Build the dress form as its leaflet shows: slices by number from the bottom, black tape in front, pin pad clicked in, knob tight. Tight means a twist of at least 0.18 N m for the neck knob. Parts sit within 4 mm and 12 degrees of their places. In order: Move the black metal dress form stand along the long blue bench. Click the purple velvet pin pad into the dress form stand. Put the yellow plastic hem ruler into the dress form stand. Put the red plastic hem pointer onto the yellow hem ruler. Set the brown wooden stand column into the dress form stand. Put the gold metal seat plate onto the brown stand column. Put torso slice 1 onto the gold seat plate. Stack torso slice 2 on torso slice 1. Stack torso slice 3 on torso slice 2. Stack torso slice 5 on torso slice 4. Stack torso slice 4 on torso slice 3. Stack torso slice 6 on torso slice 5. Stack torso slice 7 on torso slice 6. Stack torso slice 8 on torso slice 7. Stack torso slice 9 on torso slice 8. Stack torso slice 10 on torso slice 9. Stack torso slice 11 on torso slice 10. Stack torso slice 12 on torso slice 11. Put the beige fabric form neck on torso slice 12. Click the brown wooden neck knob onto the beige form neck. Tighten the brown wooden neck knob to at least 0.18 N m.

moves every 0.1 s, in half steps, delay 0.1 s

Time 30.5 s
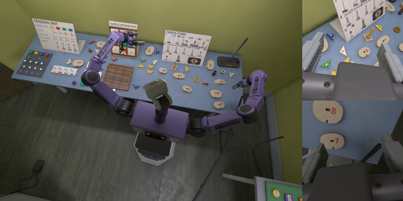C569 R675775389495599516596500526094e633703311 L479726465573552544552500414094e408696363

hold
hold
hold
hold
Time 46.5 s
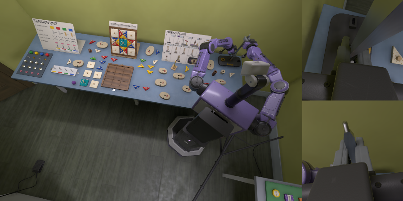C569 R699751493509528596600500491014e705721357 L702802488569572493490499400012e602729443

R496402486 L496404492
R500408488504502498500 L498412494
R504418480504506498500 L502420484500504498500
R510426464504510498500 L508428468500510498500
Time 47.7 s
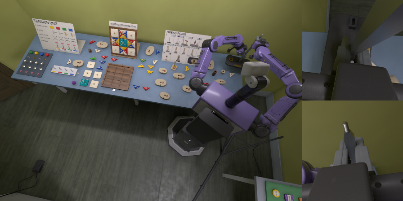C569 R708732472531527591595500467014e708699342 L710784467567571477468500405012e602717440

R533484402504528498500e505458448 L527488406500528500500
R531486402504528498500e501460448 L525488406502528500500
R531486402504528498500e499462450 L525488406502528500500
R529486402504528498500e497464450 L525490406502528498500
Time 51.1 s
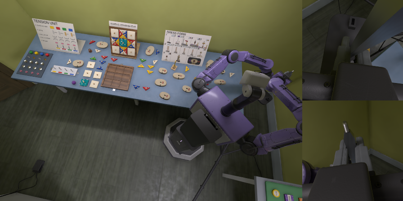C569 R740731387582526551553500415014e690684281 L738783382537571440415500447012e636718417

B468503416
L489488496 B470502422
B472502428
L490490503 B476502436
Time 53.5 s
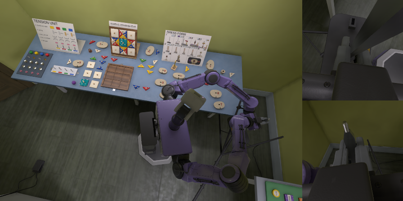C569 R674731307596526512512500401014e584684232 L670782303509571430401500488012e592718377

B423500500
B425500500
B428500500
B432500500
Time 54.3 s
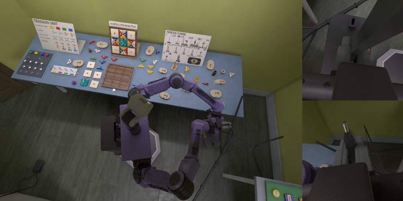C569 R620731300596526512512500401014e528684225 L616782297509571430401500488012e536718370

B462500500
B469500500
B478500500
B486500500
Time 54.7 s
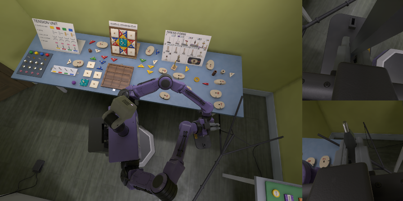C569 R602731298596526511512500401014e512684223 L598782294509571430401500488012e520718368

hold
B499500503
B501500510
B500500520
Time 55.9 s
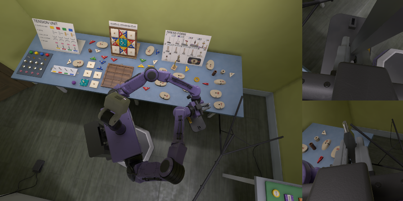C569 R591731336590526534536500407014e522684241 L588783331525571434407500464012e495718384

L489488501 B500500582
B500500585
B500500588
L491488496 B500500590
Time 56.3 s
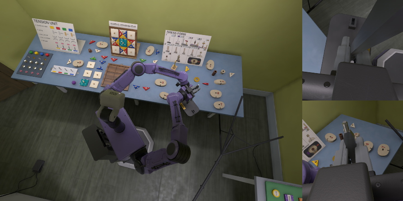C569 R578731365582526551553500415014e530684261 L577783359538571440415500447012e472718394

B500500591
B500500590
B499500589
R492486492 B499500587
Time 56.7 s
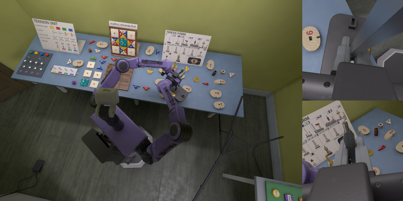C569 R551731400564526572575500433014e534684284 L551783395553571453434500425012e444718399

B500500585
B500500581
B500500576
B500500570
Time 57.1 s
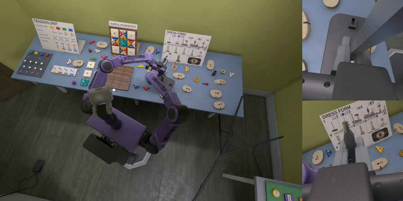C569 R521731423545526585588500453014e532684306 L522782418562571467453500412012e417718396

B500500564
R498486489 L499490491 B500500557
B500500550
B500500543
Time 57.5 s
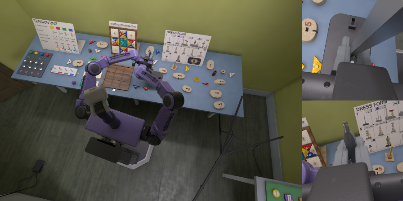C569 R495731436529526592595500470014e527684323 L497783431567571479470500405012e398718390

R501486489 L500490491 B500500535
B500500526
L500488491 B500500517
R502486488 L503488490
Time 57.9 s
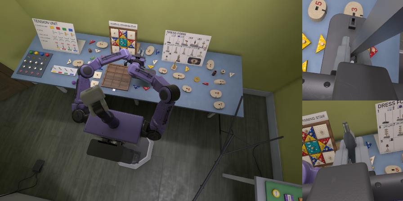C569 R481731440520526594598500479014e523684332 L483783435569571486479500402012e388718385

hold
R502486489 L502490492
hold
hold
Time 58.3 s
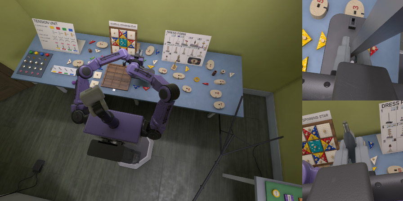C569 R478731441518526595598500481014e523684332 L481783436569571487481500402012e386718385

hold
hold
hold
hold
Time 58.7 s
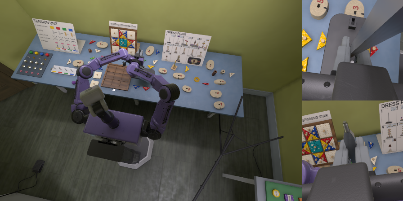C569 R478731441518526595598500481014e523684332 L481783436569571487481500402012e387718385

R499504486503498499500 L497506489500498500500
R500520484 L498522487
R498538483503496499500 L496540486
R499548486 L497550489500498500500
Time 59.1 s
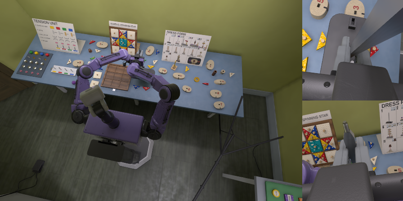C569 R478732440518526595598500482014e523684333 L481783436569571487482500402012e387718385

R499550490 L498554492
R499554490 L495556493
R496552491 L495554493
R496552491 L495554493
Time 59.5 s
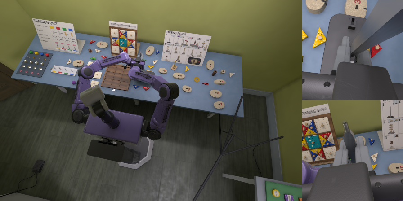C569 R479741440516525595599500483014e522686336 L481792435569571488483500401012e387723386

R497548489 L495550493
R499542490 L498544492
R499534490 L498534492
R499522490 L497522494
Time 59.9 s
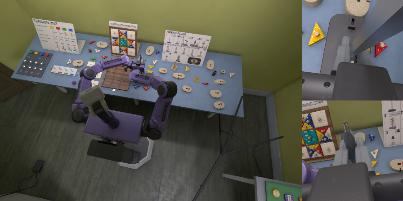C569 R479752440516525595599500483014e520689340 L481803435570571488483500401012e388728387

R497510489 L497510494
hold
hold
hold
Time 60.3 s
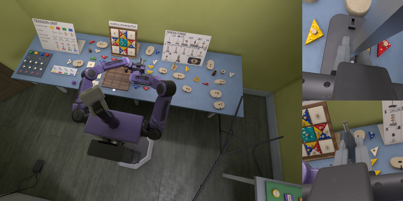C569 R479756440516525595599500483014e519691342 L481807435570571488483500401012e389731388

hold
R499494490498500499536 L499494495503500499538
hold
R499496490 L497496494
hold
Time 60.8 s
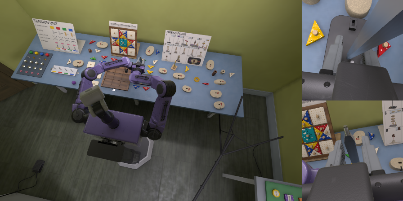C569 R478754439517525595599500483047e519690342 L481806435570570489483501401048e389731388

R499506486 L484502504
R492496454e503484479 L453494509
R487484423 L418480514499500502516
R487476407 L386468517
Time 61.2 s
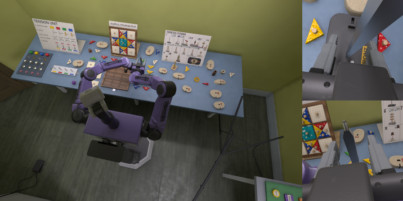C569 R478755437517526595599500483050e520690341 L479807435570571489483501401050e387731388

R497474417497500501500 L372458520
R517480443495502501500 L366452524
R543486462489502503500 L366452524
R572492468482502503500 L362456519498498503500
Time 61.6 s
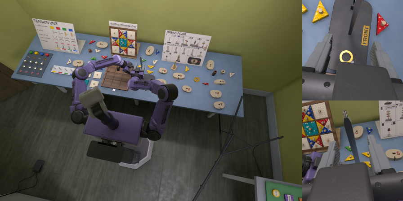C569 R477752424516527595599500483050e522685334 L461801438570571489483501401066e374726386

R587496465479500504500 L358470510499496506500
R591500463478500506500 L354488500498494511500
R589504462478500506500e594516430 L352504492499492513500
R596512463476500505500e592524426 L349516488499490518500
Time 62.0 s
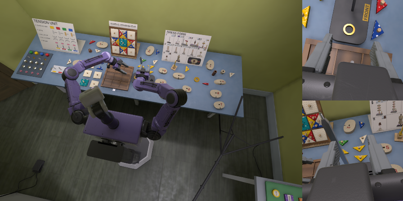C569 R487751420516534592598500483050e534684325 L443796440569572490485500401066e360721382

R607522460474500505500e605544423 L349522486498488520500
R619534454472500504500e623574416 L350524484498486520500
R627548449469500505500e635610415 L351524482498486520500
R631562447468502507500e633638415 L353524482498486520500
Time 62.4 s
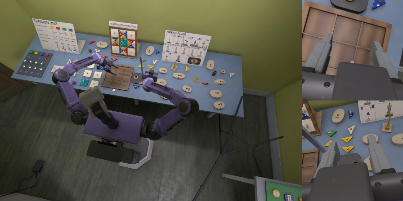C569 R502753415515546587599500483050e550689313 L420798438563577493490499400066e348718375

R630572448468500507500e617656415 L351524482500486521500
R626578451469500505500e597670418 L350524484500488521500
R615578454472500504500e573670422 L347524485500488521500
R601572457475502504500e549652431 L348524483498488520500
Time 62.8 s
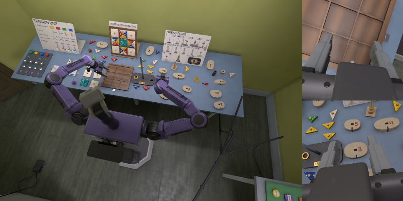C569 R524763406513562578599500483050e570712300 L395802435555584498499498400066e338716367

R577556466480502502500e526610451 L348524483498486520500
R549536480e513566470 L348526483498486520500
Re505528487 L348526483498486520500
L346526482498486520500
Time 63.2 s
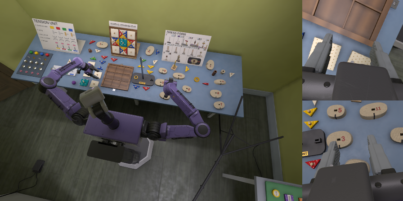C569 R538772401512570570599500483050e576732291 L372805432546589501506498400066e331717360

L347524480500486521500
L347522480500486521500
L347522480500486521500
L346524482498486520500
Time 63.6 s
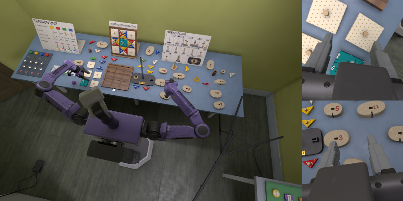C569 R539773401512571570599500483050e576733291 L352809430539592503513498401066e325718354

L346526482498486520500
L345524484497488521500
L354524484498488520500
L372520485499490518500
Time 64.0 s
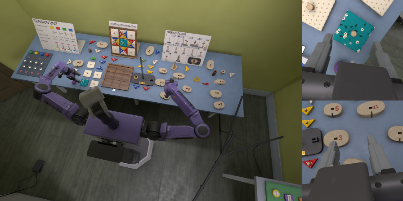C569 R539773401512571570598500483050e576733291 L329812426530595505520499402066e323720350

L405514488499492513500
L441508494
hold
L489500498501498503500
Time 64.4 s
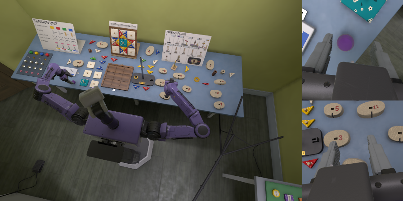C569 R539773401512571570598500483050e576733291 L310815424521598506525500403066e321723350

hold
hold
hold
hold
